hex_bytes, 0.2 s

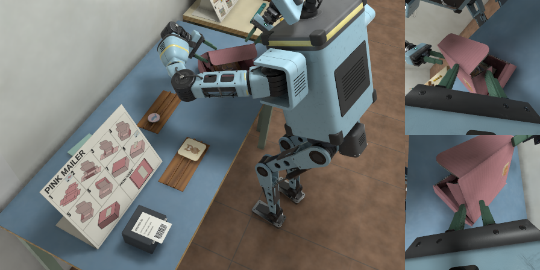R 225 1083 1474, -59 75 -31, -81 -53 24, 31. L 30 1066 1363, 80 60 7, -55 77 -33, 60. Base. Camera 2041, 0 77 64, 100 0 0

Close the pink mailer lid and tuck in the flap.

8108237978727CE7BFC7584185585A800800800753800800800
